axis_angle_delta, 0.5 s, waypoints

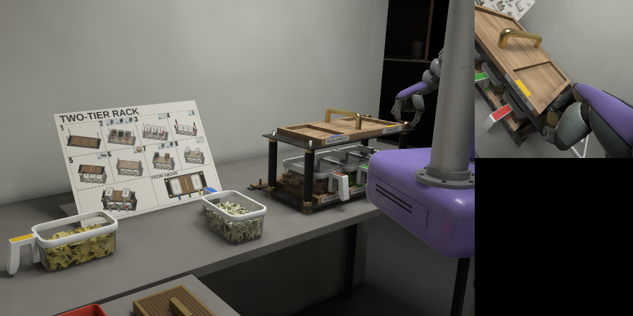R 639 -191 1001, 0 0 -100, 79 62 0, 24, tips 15 27 122, 24 65 123, 6 67 123, -9 31 78, -18 32 70. Base. Camera -608 609 1274, 94 -20 -27, -21 -98 0

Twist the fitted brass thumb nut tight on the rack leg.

position: -0.4 -0.2 0.0; rotation: 0.00 0.00 -1.00 11.9; gripper: 0.4; thumb: 0.5 3.5 -1.6; index: -0.3 -2.0 -0.6; middle: -0.1 -1.9 -0.9; ring: 0.0 -0.1 -0.4; little: 0.2 -0.1 -0.4
base: 0.0 0.0 0.0
